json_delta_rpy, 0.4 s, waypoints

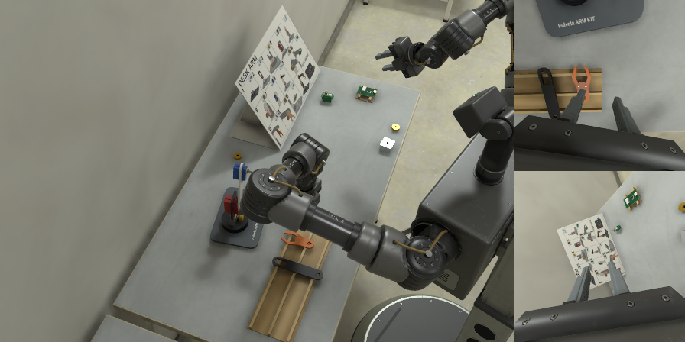R 513 -300 343, 77 -6 -64, -64 -3 -76, 32. L 466 155 104, 1 0 -100, 4 -100 0, 50. Base. Camera -153 1034 1657, 42 -46 -78, -77 -64 -3

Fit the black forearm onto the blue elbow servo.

{"right": {"position": {"x": 0.2, "y": 0.1, "z": -0.1}}, "left": {"position": {"x": -4.0, "y": -0.3, "z": 4.0}}}
